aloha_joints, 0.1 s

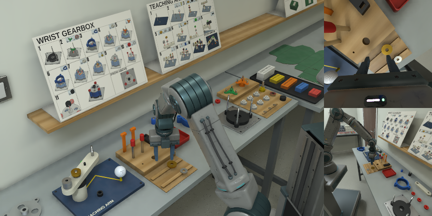R joints 41 27 -40 114 24 47 4, 191 -430 68, 0 0 -100, -99 14 0, 49. Torso joints 429. Base. Camera 473 632 989, -21 -82 -54, -97 25 0
[0.717, 0.474, -0.691, 1.987, 0.413, 0.818, 0.070, 0.44, 0.429, 0.000, 0.000, 0.000]

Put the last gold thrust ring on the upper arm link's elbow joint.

[0.813, 0.483, -0.648, 2.003, 0.407, 0.783, -0.126, 0.44, 0.429, 0.000, 0.000, 0.000]
